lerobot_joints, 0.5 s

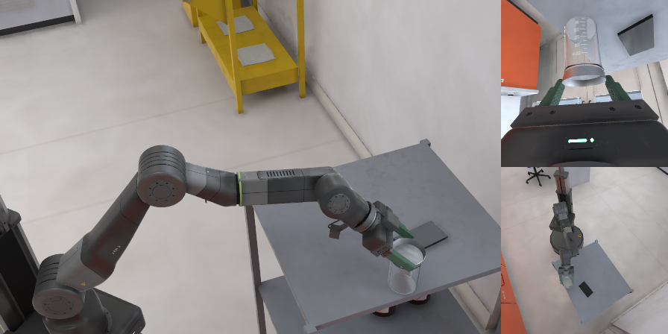R joints -33 50 44 -17 40 24, 800 359 118, 70 23 -68, -31 95 0, 79. Torso joints 310. Camera 966 -548 1161, -39 64 -66, 88 46 -8
{"j1.pos": -33.2, "j2.pos": 50.4, "j3.pos": 44.5, "j4.pos": -17.4, "j5.pos": 40.2, "j6.pos": 24.0, "grip.pos": 72, "t1.pos": 309.5}

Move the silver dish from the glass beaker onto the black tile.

{"j1.pos": -33.2, "j2.pos": 49.9, "j3.pos": 41.9, "j4.pos": -16.4, "j5.pos": 43.0, "j6.pos": 22.6, "grip.pos": 71, "t1.pos": 309.6}
